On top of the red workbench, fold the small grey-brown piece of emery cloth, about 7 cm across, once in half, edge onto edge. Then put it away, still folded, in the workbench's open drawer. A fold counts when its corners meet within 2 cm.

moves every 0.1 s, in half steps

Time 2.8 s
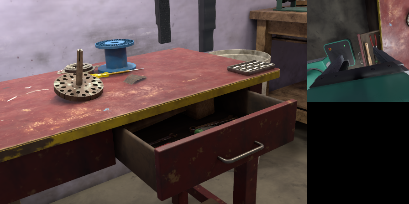C520 R509532403500600500446500584110e587454353

hold
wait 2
R497502508505502509500
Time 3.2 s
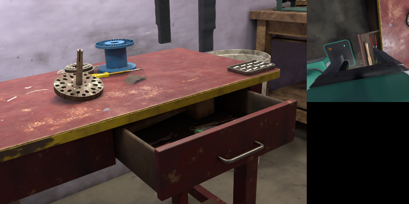C520 R509532403500600500446500584110e587454353

R495504519515508524496
R488506542515516524500
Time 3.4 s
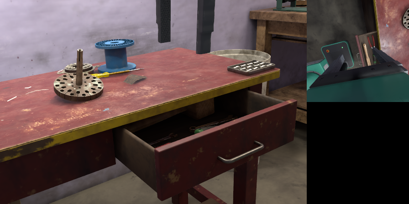C520 R508533405493600505448492585106e591453351

R479512570508526515496
R469520597501534506500
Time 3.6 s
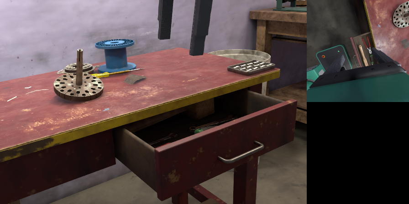C520 R506534411487599509456487589102e590454352

R467522610498540502496
R464522616499544504500
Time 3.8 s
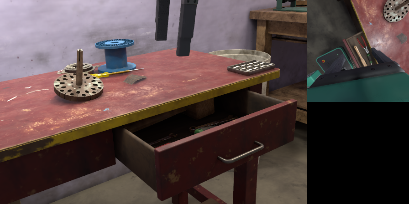C520 R503536422488599509469487594098e583455358

R462524618499544506495
R464522618501544510500
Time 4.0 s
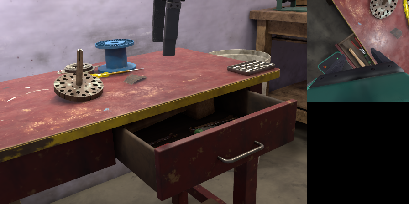C520 R499538434488599510485488598093e576459366

R464522618506544513496
R462522620508546517500
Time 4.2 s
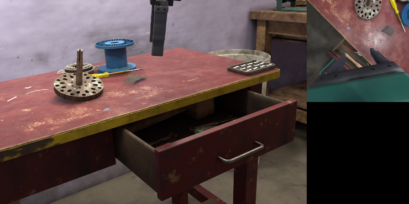C520 R495541446486598513500487599089e571463372

R462524620509546519496
R462524620509544519500
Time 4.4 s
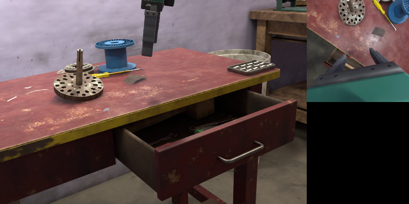C520 R493542455483597517513485598085e567467379

R462526618509544521500
R463536614505540522500
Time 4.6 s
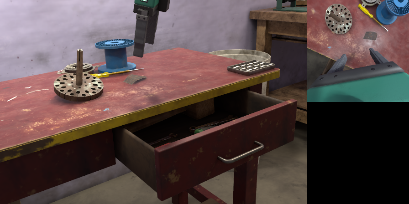C520 R488546470480595523533485593085e563473385

R465548610501536524500
R469560599497528525500
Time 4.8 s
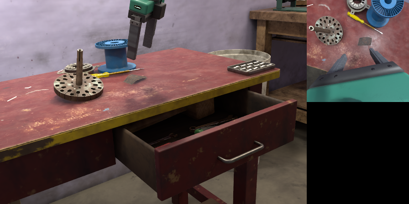C520 R484551482476594526546488588085e560481393

R472562587497522525500
R479552564497514521500
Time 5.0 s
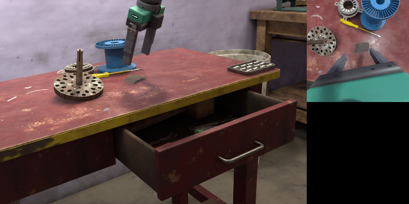C520 R481557491471592526554493584085e559489400

R486536542496506517500
R493518523497502510500
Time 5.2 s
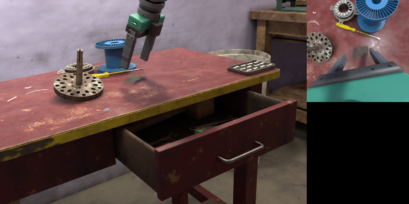C520 R480561495466591526557498582085e559495404

R497508508499500506500
hold
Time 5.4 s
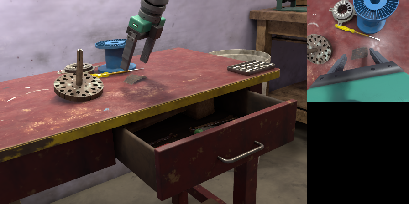C520 R479562496465590525557500582085e559497405

R500500500
hold
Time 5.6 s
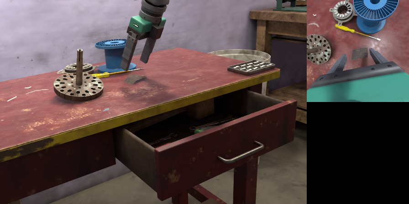C520 R479562496464590525557500582085e559497405

R498502500500500500479
R498510502
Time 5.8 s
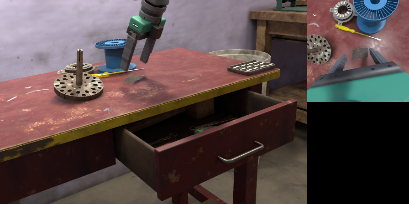C520 R479563496464590525557500582085e559497405

R499522506498500498500
R499534508497500496500
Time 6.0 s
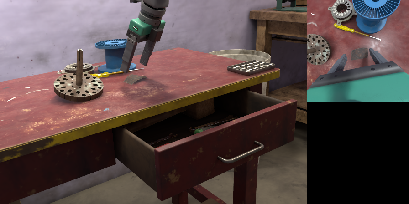C520 R479565497465590524557500582079e559499406

R499542510
R499536506500500498500
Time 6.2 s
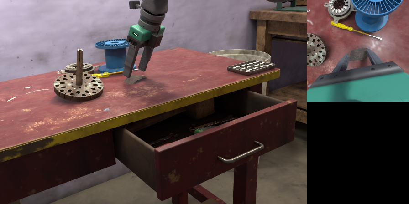C520 R479570498466591524557500582064e558503408

R501526504
R500520500
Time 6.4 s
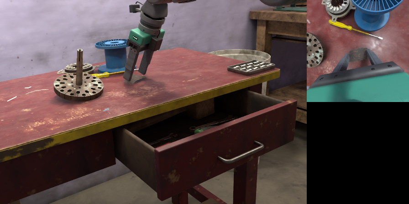C520 R479572498466591524557500582064e557505408

R500520500
hold
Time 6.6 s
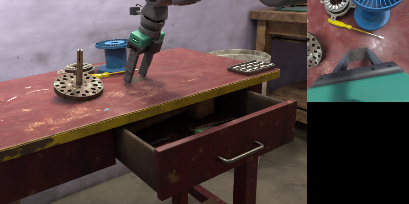C520 R479573498466591524557500582064e557505408

R500508500
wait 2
R502508500500500500490
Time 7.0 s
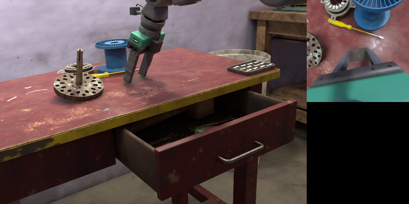C520 R479573498466591524557500582064e557505408

R502508498500500500490
R504510497500500498490
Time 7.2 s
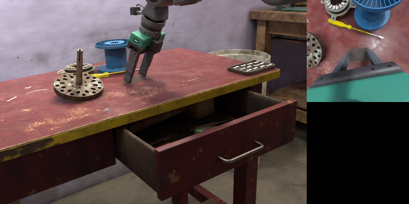C520 R479573498465591524557500582064e558504408

hold
R504510497498500498490
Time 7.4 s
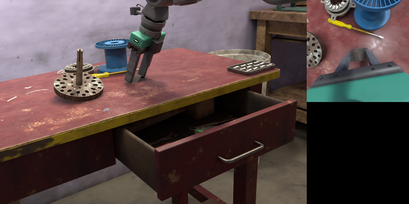C520 R479573498465591524557500582054e558504408

R504510497498500498490
R506510497500500498490
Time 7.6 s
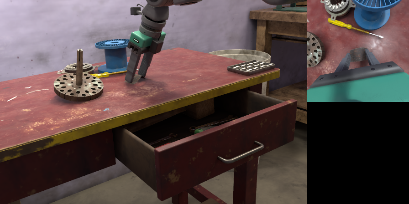C520 R479573498465591524557500582054e558504408

R505510495500500498490
R503510495500500500490
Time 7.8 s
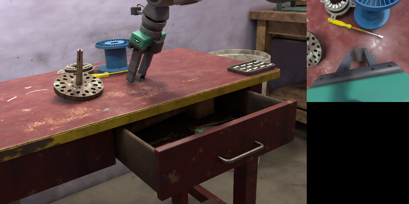C520 R480573498466591524557500582044e558503407

R504510497498500500490
R504510497498500498490
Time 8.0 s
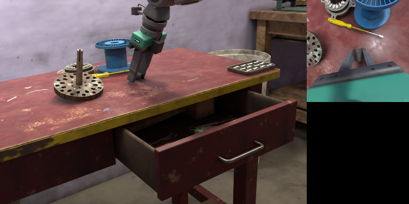C520 R480573498465591524557500582038e558502407

R504510497500500498490
R502510498500500498490
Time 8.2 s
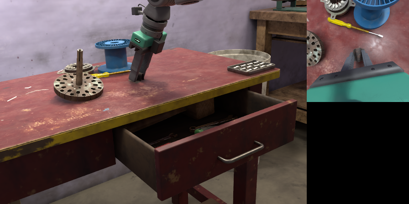C520 R480573498465591524557500582025e558502407

R502510498500500498490
R502510498498500498490
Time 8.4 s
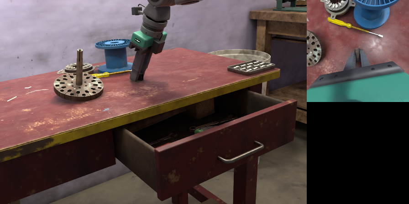C520 R480573498466591524557500582015e558502407

R502510498498500500493
R502510498498500500494
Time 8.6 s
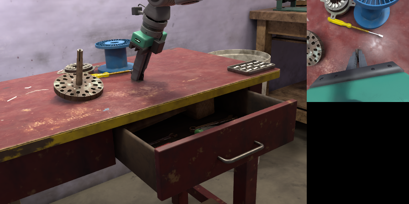C520 R480573498465591524557500582007e558502407

hold
R500510498500500498500
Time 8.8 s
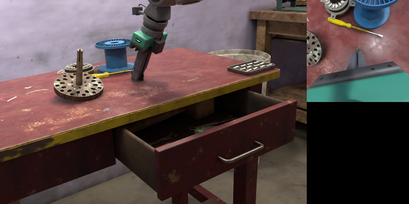C520 R480573498465591524557500582006e559502407

hold
hold
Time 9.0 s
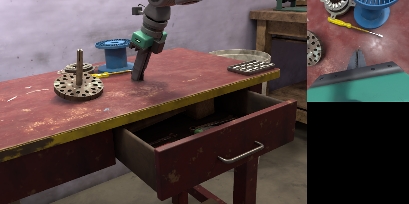C520 R480573498465591524557500582006e558502407

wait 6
R500504498
R500500498
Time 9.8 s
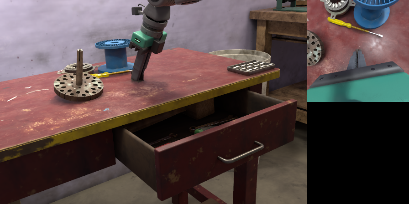C520 R480573497466591524557500582006e558502407

R500498500
R500498500500500500504
